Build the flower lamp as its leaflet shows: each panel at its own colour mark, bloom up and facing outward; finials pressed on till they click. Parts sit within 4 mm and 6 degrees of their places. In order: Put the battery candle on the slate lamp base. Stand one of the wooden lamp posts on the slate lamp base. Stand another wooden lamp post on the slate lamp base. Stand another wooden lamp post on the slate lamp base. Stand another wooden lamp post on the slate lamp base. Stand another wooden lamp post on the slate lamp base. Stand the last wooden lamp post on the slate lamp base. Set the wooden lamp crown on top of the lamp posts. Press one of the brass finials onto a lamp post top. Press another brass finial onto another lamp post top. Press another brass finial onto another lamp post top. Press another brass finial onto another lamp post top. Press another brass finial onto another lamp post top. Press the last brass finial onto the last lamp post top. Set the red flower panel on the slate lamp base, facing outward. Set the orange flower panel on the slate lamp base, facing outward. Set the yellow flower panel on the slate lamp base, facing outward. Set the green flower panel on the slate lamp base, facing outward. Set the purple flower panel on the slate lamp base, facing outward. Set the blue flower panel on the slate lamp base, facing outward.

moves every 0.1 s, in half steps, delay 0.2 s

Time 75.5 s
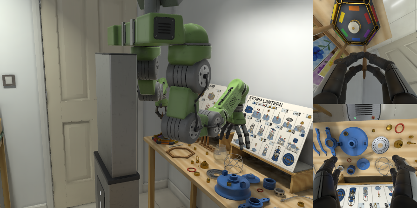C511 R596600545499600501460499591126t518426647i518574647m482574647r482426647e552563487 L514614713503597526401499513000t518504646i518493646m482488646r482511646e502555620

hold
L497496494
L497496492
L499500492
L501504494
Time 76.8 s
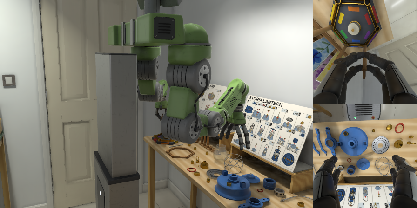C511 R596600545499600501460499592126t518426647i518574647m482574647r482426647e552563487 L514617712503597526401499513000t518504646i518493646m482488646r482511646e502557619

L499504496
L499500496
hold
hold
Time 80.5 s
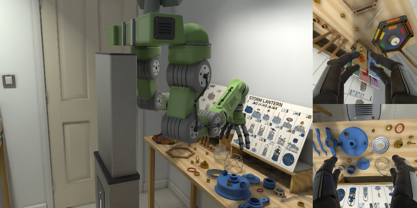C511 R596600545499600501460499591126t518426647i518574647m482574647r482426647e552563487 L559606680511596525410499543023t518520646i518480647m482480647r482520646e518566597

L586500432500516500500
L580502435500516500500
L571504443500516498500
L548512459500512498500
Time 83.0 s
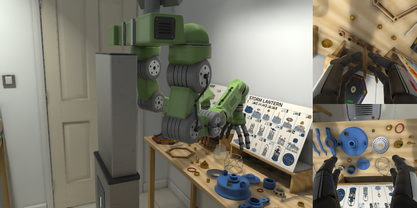C511 R596600545499600501460499592126t518426647i518574647m482574647r482426647e552563487 L587622659516596522420500560009t518512647i518487646m482487647r482514646e526571588

Lt500495500i500505500m500500499r500501500
Lt500496500i500505500m500500499
Lt500497498i500504498m500507498r500493498
Lt500494496i500509494m500513495r500487495
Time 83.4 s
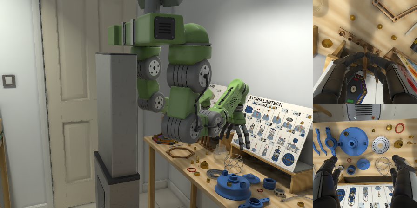C511 R596600545499600501460499592126t518426647i518574647m482574647r482426647e552563487 L587622658516596522420500560000t518507647i518492647m482488647r482514647e526571588

Lt500490494i500515491m500518492r500482492
hold
Li500514493
L499494496r500483493
L499478496
L497460496
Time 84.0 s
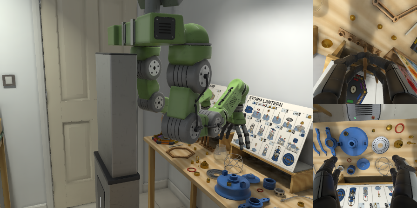C511 R596600545499600501460499592126t518426647i518574647m482574647r482426647e552563487 L587622658516596522420500560000t518505645i518494645m482490646r482513646e526571588

L489456498
L476464502500496500500
L451478509500492500500
L426488517500490502500
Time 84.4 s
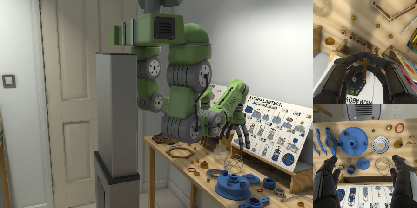C511 R596600545499600501460499592126t518426647i518574647m482574647r482426647e552563487 L585615659516596522419500559000t518505645i518494645m482490646r482512646e525569588

L402494521500488502500
L389492526500488500500
L383492529498490500500e451516496
L385492530498490500500e458512501
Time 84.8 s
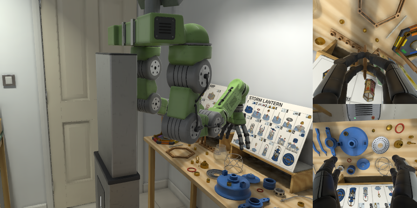C511 R596600545499600501460499591126t518426647i518574647m482574647r482426647e552563487 L566613663514596523415500552000t518505645i518494645m482490646r482512646e516572586

L388490532500488502500e460506503
L392486531500488502500e465500506
L402490529500488502500e469500507
L413496523500488500500e473502507
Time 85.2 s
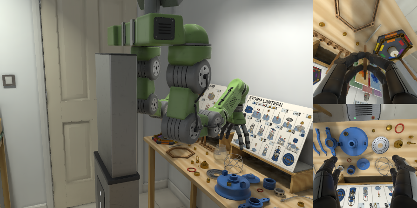C511 R596600545499600501460499592126t518426647i518574647m482574647r482426647e553563487 L542611670512596524411500545000t518505645i518494645m482490646r482512646e507574587

L440510515500492500500e482506503
L469518507500496502500e492508499
Re500498502 L488514502500498502500e498508500
L496504499
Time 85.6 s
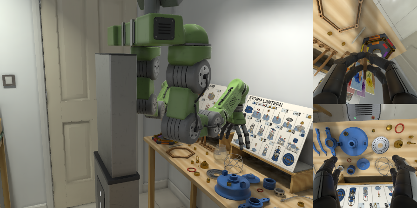C511 R596600545499600501460499592126t518426647i518574647m482574647r482426647e553564487 L529613674511596524408500540000t518505645i518494645m482490646r482512646e503575587

hold
L499498496
hold
hold
L501498494
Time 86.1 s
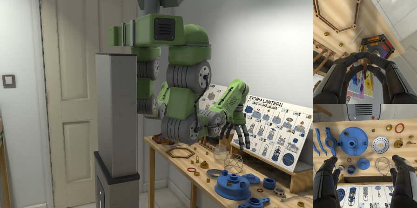C511 R596600545499600501460499592126t518426647i518574647m482574647r482426647e552563487 L528613675510596525408500539000t518505645i518494645m482490646r482512646e502575587

L501498492
L501502492
L501504494
L499508494
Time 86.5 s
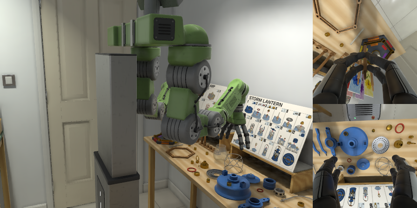C511 R596600545499600501460499592126t518426647i518574647m482574647r482426647e553563487 L529614674510596525408500539000t518505645i518494645m482490646r482512646e502576587

L499508496
L500510498
L500510498
L497508496
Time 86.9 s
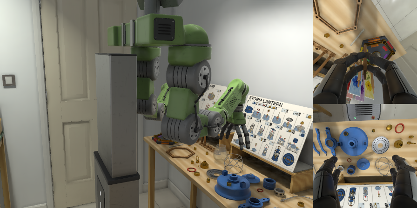C511 R596600545499600501460499592126t518426647i518574647m482574647r482426647e552563487 L529616673510596525408500539000t518505645i518494645m482490646r482512646e502576586

L497506496
L497508496
L500510498
L500506498
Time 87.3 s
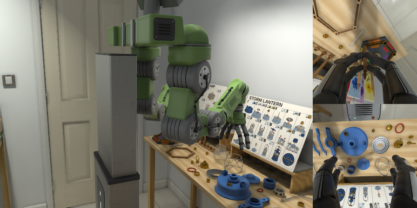C511 R596600545499600501460499592126t518426647i518574647m482574647r482426647e552563487 L529618673510596525408500539000t518505645i518494645m482490646r482512646e502577585

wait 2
Li500513494
Lt500497497i500507496m500511495r500489495
Lt500507500i500495500m500499499r500500499
Lt500514501i500487501m500491500r500507500
Li500486502m500490501r500508501
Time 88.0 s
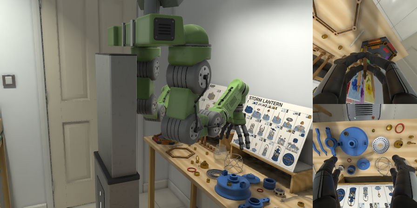C511 R596600545499600501460499592126t518426647i518574647m482574647r482426647e552563487 L529619673510596525408500539000t518506645i518494645m482490646r482513646e502578585

Lr500507501
Lr500503500
Lt500501500m500499500
L497494496
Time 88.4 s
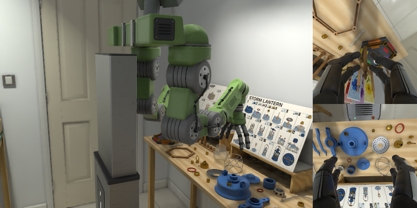C511 R596600545499600501460499592126t518426647i518574647m482574647r482426647e553563487 L529619673510596525408500539022t518519646i518481646m482480647r482520647e502578585

L499472496
L499448496
L503438495
L511442492
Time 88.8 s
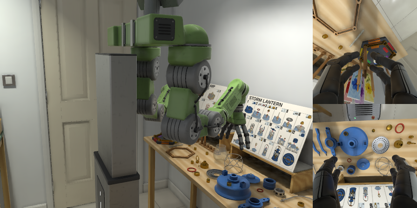C511 R596600545499600501460499592126t518426647i518574647m482574647r482426647e553563487 L529616673510596525408500539024t518520646i518480647m482480647r482520646e502576586

L530456485500502500500
L549474479500506500500
L575488477500506500500
L597494475500506500500
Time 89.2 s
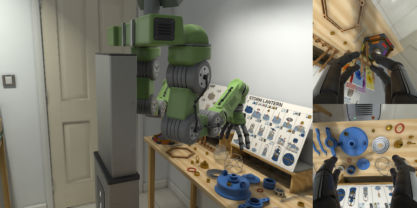C511 R596600545499600501460499592126t518426647i518574647m482574647r482426647e553563487 L533605671511596525409500540024t518520646i518480647m482480647r482520646e505572586

L609504475500506500500
L612508478500506500500
L613508482500506500500
L611506485500508498500
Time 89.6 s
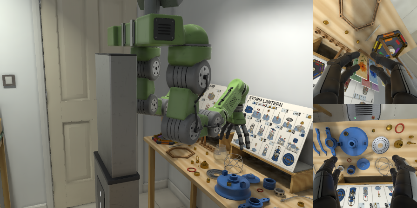C511 R596600545499600501460499592126t518426647i518574647m482574647r482426647e552563487 L554605667511596524410499544024t518520646i518480647m482480647r482520646e514570587

L602506492502508498500
L591506498502508498500
L563512503
L535518504
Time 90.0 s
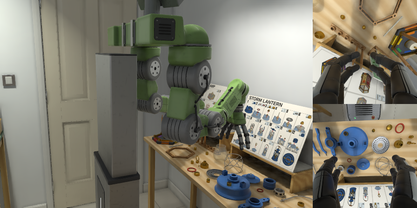C511 R596600545499600501460499591126t518426647i518574647m482574647r482426647e552563487 L577608665512596523413499549024t518520646i518480647m482480647r482520646e525566591

L513514502502502500500
hold
hold
L497496496500500498500
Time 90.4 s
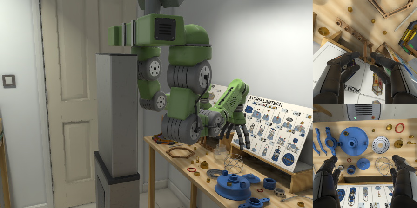C511 R596600545499600501460499591126t518426647i518574647m482574647r482426647e552563487 L584611666512596523414498551024t518520646i518480647m482480647r482520646e528565593

hold
hold
hold
hold
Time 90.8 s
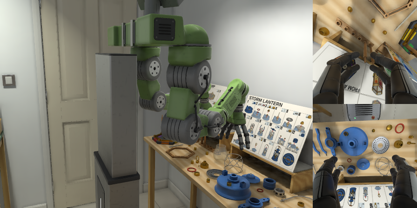C511 R596600545499600501460499592126t518426647i518574647m482574647r482426647e552563487 L584611666513596523414499551024t518520646i518480647m482480647r482520646e528565593

L498510498
L498524498
L498528498
L498520498
L497512496
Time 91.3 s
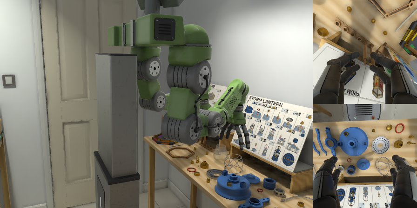C511 R596600545499600501460499592126t518426647i518574647m482574647r482426647e552563487 L584614666513596523414499551024t518520646i518480647m482480647r482520646e528566593

L499502496
hold
hold
hold
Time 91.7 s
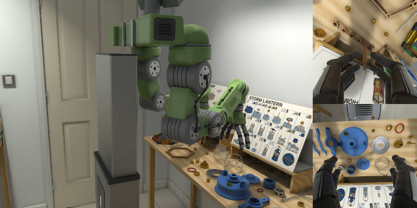C511 R596600545499600501460499592126t518426647i518574647m482574647r482426647e552563487 L584617666513596523414499551024t518520646i518480647m482480647r482520646e527567592

L498502498
L498508498
L498510498
L499508496
L499508496
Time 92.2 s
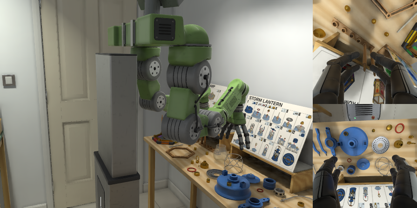C511 R596600545499600501460499592126t518426647i518574647m482574647r482426647e552563487 L584618666513596523414499551024t518520646i518480647m482480647r482520646e527568592

L497510496
L497510496
L497508496
L500504498
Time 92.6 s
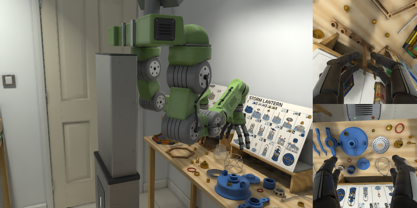C511 R596600545499600501460499592126t518426647i518574647m482574647r482426647e552563487 L584621666513596523414499551024t518520646i518480647m482480647r482520646e527569592

L500504498
hold
hold
hold
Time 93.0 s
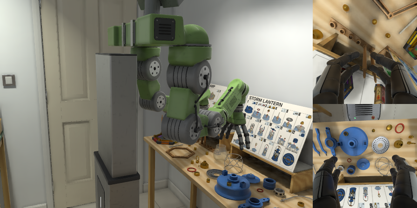C511 R596600545499600501460499592126t518426647i518574647m482574647r482426647e552563487 L584622666513596523414499551024t518520646i518480647m482480647r482520646e527569592

Lt500496500i500505500m500506500r500496500
hold
Lt500496500i500505500m500506500r500496500
Lt500496500i500505500m500506500r500496500
Lt500496500i500505500m500506500r500496500
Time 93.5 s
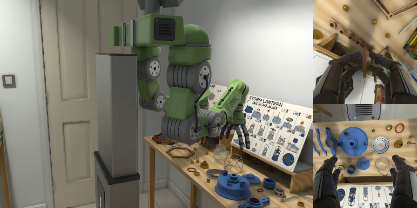C511 R596600545499600501460499592126t518426647i518574647m482574647r482426647e552563487 L584622666513596523414499551015t518516646i518484647m482485647r482517646e527569592

Lt500496500i500505500m500506500r500496500
Lt500496500i500505500m500503499r500498500
Lt500496500i500505500m500501499r500501500
Lt500496500i500505500
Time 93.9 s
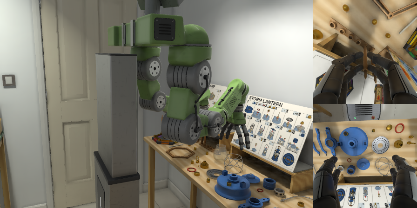C511 R596600545499600501460499592126t518426647i518574647m482574647r482426647e552563487 L584622666513596523414499551005t518511646i518490647m482489647r482515647e527569592

Lt500496501i500504500
Lt500498500i500501499r500499499
Lt500497498i500506497m500506498r500493498
Lt500494496i500512494m500512495r500487495
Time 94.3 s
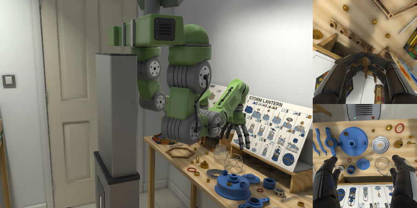C511 R596600545499600501460499592126t518426647i518574647m482574647r482426647e552563487 L584622666513596523414499551000t518507647i518493647m482489647r482516647e527569592

Lt500490495i500517492m500517492r500483493
Li500516492m500517492
Lr500484493
hold
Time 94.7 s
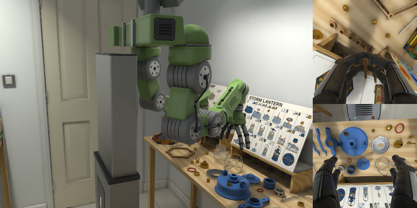C511 R596600545499600501460499592126t518426647i518574647m482574647r482426647e552563487 L584622666513596523414499551000t518507646i518496646m482491646r482514646e527569592

L498488498t500491495
L498470498
L496454499
L493448497500498500500
L485444495500492500500
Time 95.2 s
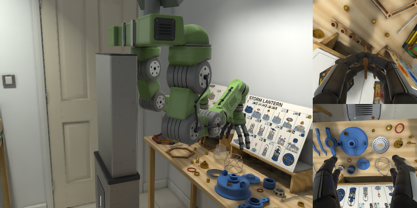C511 R596600545499600501460499592126t518426647i518574647m482574647r482426647e552563487 L584617666513596523414499551000t518507646i518496646m482491646r482514646e527567592

L475438494500486502500
L456442502500482502500
L431456514500480500500
L411474526500478500500
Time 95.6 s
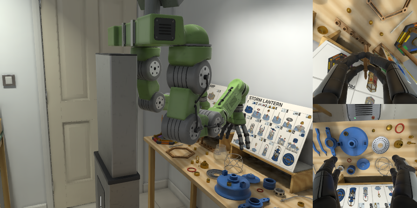C511 R596600545499600501460499592126t518426647i518574647m482574647r482426647e552563487 L578605666511596525410499543000t518507646i518496646m482491646r482514646e525564592

L398490534500480500500
L395500539500480500500
L395504541500480502500
L397504540500480502500
